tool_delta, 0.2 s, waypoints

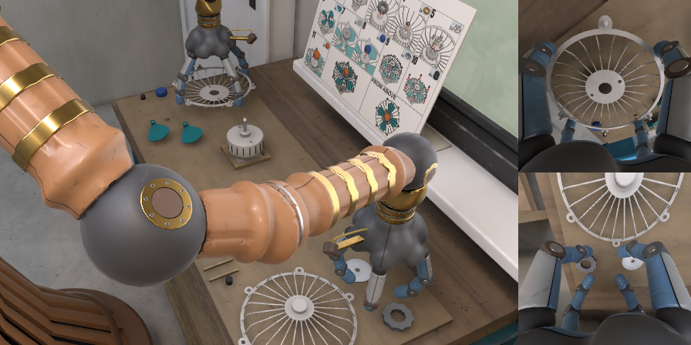R 208 744 560, -1 100 0, 34 0 94, 68, tips 0 -44 179, 44 0 179, 0 44 179, -44 0 179. L -126 750 1242, 0 100 0, 65 0 -76, 195, tips 0 114 175, 113 1 177, 0 -111 177, -112 1 177. Base. Camera 819, 0 65 76, 100 0 0

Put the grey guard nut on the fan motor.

R449482515501499499499t500500500i500500500m500500500r500500500 L500500500500500500495t500493502i484499505m500514504r515499505 B500501500
